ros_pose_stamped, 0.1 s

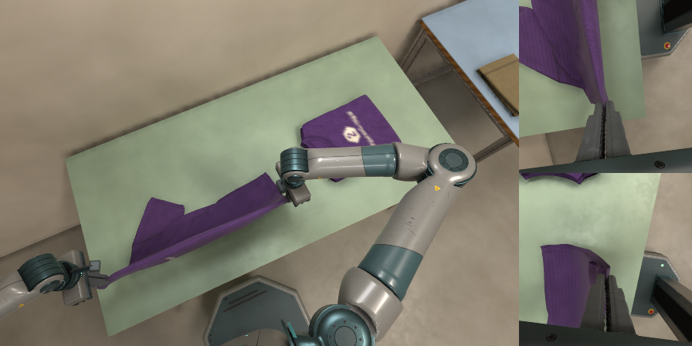R 423 -328 261, -5 0 -100, -100 0 5, 4. L 424 295 263, -5 0 -100, -100 0 5, 4. Base. Camera 214 -159 1234, 31 -11 -94, -41 -91 -3
right_pose: {position: {x: 0.4226, y: -0.3275, z: 0.2611}, orientation: {x: 0.706, y: -0.707, z: -0.020, w: 0.017}}
right_gripper: {position: 0.0040}
left_pose: {position: {x: 0.4244, y: 0.2950, z: 0.2634}, orientation: {x: 0.706, y: -0.708, z: -0.018, w: 0.020}}
left_gripper: {position: 0.0037}
base: {forward: 0.0000, left: 0.0000, turn_left: 0.000}

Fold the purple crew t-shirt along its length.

right_pose: {position: {x: 0.4224, y: -0.3276, z: 0.2613}, orientation: {x: 0.706, y: -0.707, z: -0.020, w: 0.017}}
right_gripper: {position: 0.0000}
left_pose: {position: {x: 0.4239, y: 0.2952, z: 0.2636}, orientation: {x: 0.706, y: -0.708, z: -0.018, w: 0.020}}
left_gripper: {position: 0.0000}
base: {forward: 0.0000, left: -0.0001, turn_left: 0.000}
